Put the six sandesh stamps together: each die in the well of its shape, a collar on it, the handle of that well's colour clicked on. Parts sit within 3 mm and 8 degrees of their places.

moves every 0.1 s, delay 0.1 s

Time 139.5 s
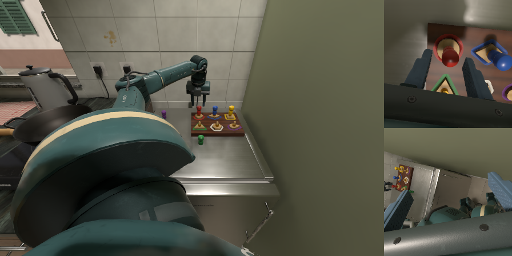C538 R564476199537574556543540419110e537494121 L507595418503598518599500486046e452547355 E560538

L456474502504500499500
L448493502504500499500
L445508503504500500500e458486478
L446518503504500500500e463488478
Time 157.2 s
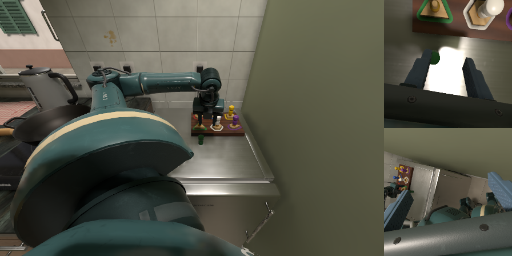C538 R564476199537574556543540419110e537494121 L513594371504595530599500486046e436541348 E560538

L491520492502500499500e491500495
L496513499501500500500e497503499
hold
hold
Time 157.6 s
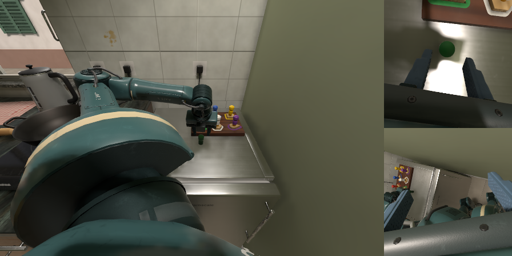C538 R564476199537574556543540419110e537494121 L508601367505594533599500487046e431540345 E560538

L500501500
hold
hold
L500507503
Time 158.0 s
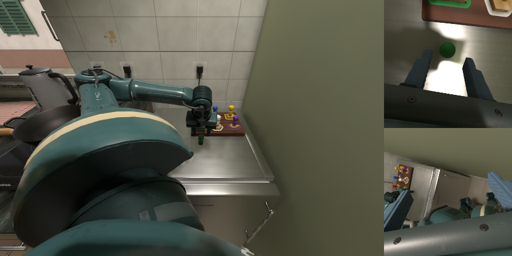C538 R564476199537574556543540419110e537494121 L508602367505594534599500486046e431540345 E560538

L500514506
L500520508
L500521509
L500517507
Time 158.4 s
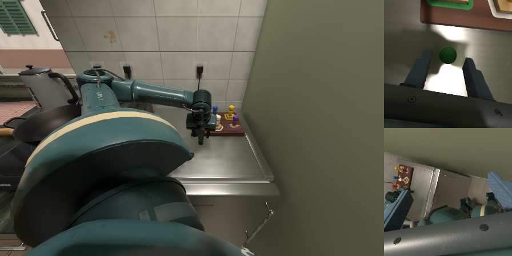C538 R564476199537574556543540419110e537494121 L508607369505594533599500486046e432541346 E560538

L500511505
L500505502
hold
hold
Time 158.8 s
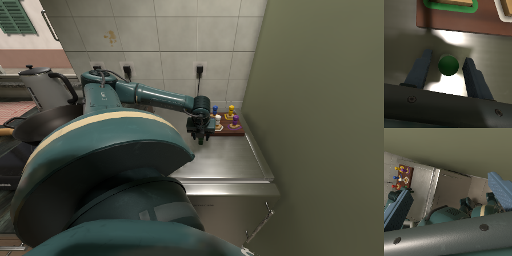C538 R564476199537574556543540419110e537494121 L508612371505594533599500486046e433541347 E560538

L500500500501500500460
L500500500501500500460
L500500500500500500460
L500500500499500500465
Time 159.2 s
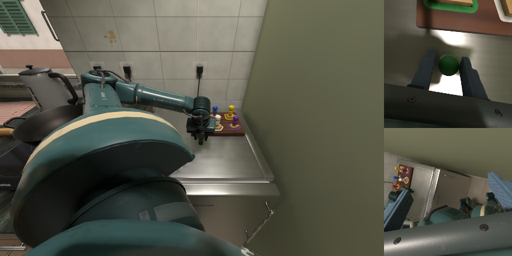C538 R564476199537574556543540419110e537494121 L508612371505594534599500486031e433541347 E560538

hold
hold
L500498500
L500491504
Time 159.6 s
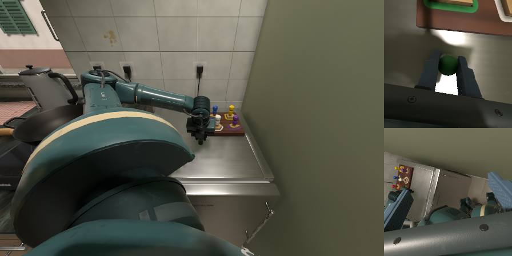C538 R564476199537574556543540419110e537494121 L508612371505594533599500486025e433541347 E560538

L500482510
L499473521
L498469531
L498472536
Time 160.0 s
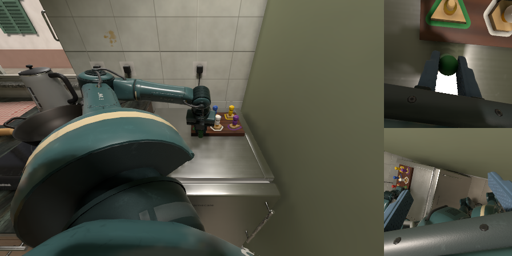C538 R564476199537574556543540419110e537494121 L508604377505594533599500486025e432541346 E560538

L498478534
L499486527
L499493519
L500498509
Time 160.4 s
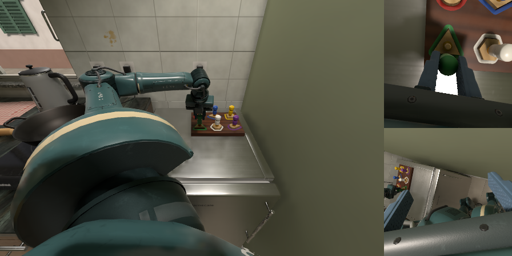C538 R564476199537574556543540419110e537494121 L507596390505594533599500486025e434541347 E560538

L500500503
hold
hold
L501501506
L502502511
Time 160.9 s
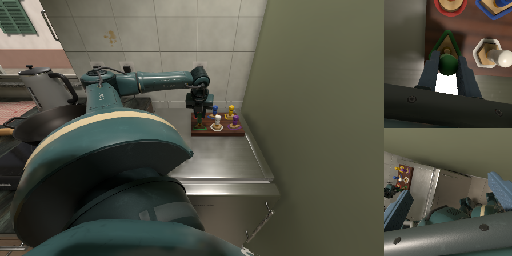C538 R564476199537574556543540419110e537494121 L507596392505594534599500486025e434541347 E560538

L501503509
L500504503
L500506500
L500508500
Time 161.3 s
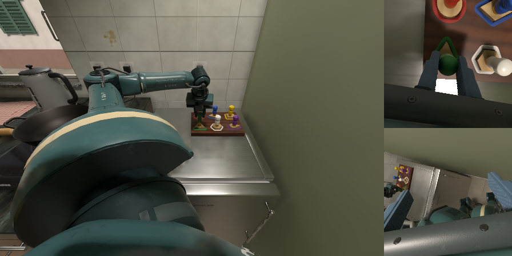C538 R564476199537574556543540419110e537494121 L508597395505594533599500486025e436541348 E560538

L500512500
L500515500
L500514500
L500514500
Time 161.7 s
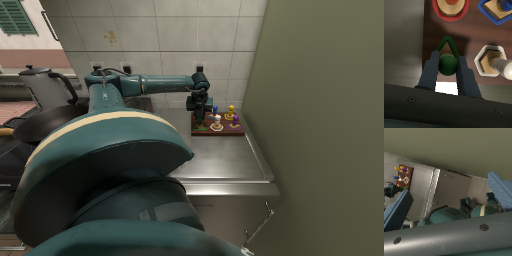C538 R564476199537574556543540419110e537494121 L508601395505594533599500486025e436541348 E560538

L500515500
L500513500
L500508500
L500502500
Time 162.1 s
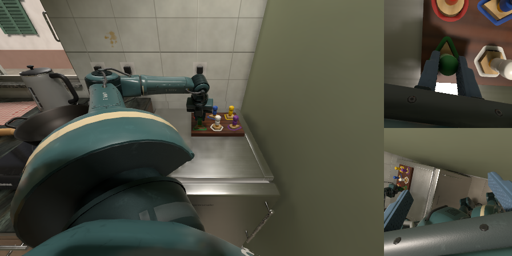C538 R564476199537574556543540419110e538494122 L508602395505593535599500486025e436542349 E560538

L500501500
hold
L500501500
hold
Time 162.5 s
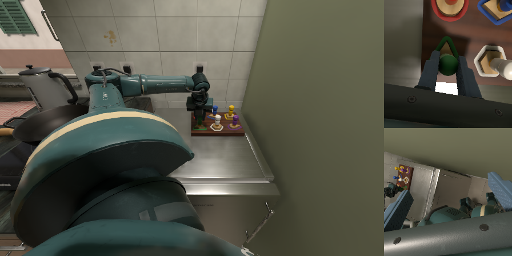C538 R564476199537574556543540419110e537494121 L508601395505594534599500486025e436541348 E560538

L500501500499500500540
L500501500499500500540
L500501500500500500540
L500500500500500500536
hold
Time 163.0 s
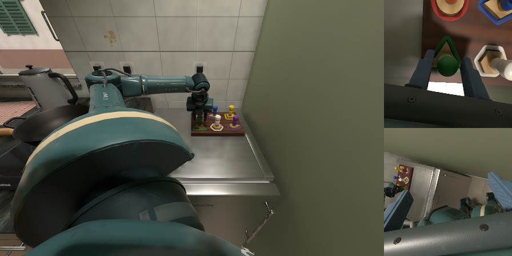C538 R564476199537574556543540419110e537494121 L508602395505594533599500486043e436542348 E560538

hold
hold
hold
hold
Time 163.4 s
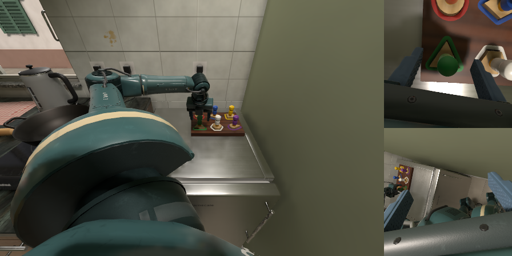C538 R564476199537574556543540419110e537494121 L508601395505594533599500486070e436542348 E560538

L500499500
L500497500
L499489499
L499478499501500500500
L499464498507500499500
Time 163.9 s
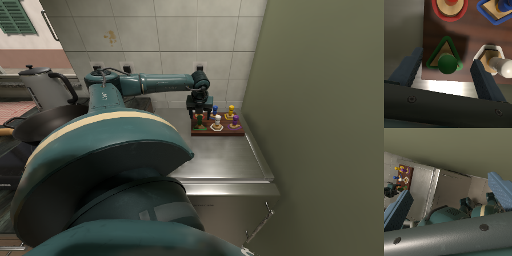C538 R564476199537574556543540419110e537494121 L508598395505594533599500486070e436541348 E560538

L499454496514500498500
L498453494518500498500
L497457493517500498500e488499493
L497469494513499498500e490501494
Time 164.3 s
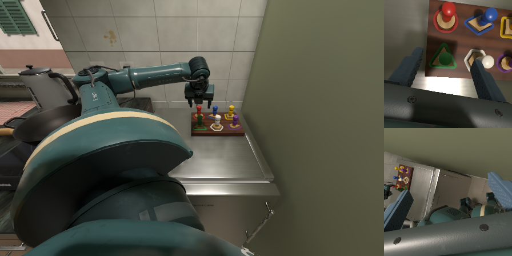C538 R564476199537574556543540419110e537494121 L507580393507585552599500486070e432539346 E560538

L498480495509499499500e494500496
L499491497505500500500e497499498
Le499501500
hold
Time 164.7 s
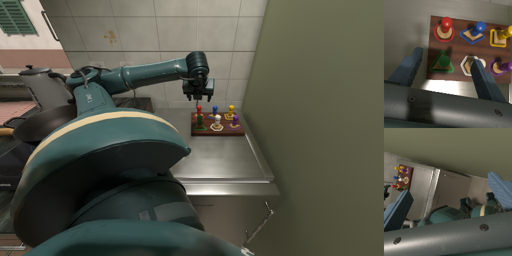C538 R564476199537574556543540419110e537494121 L506572391508579561599500487070e429539344 E560538

hold
hold
hold
hold
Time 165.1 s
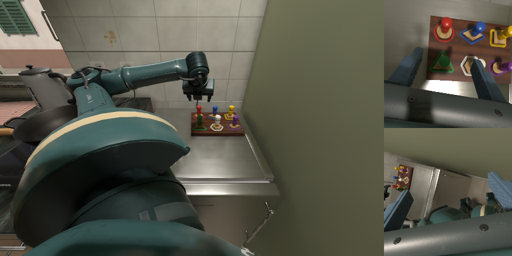C538 R564476199537574556543540419110e537494121 L506573391508579561599500487070e429540344 E560538

hold
hold
hold
hold
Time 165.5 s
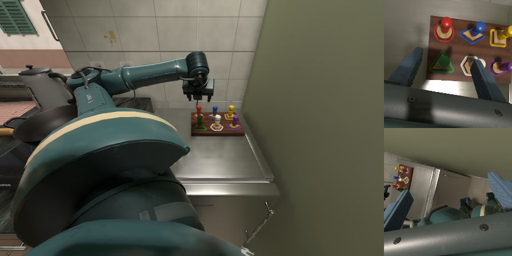C538 R564476199537574556543540419110e537494121 L506573391508579561599500487070e429540344 E560538

done
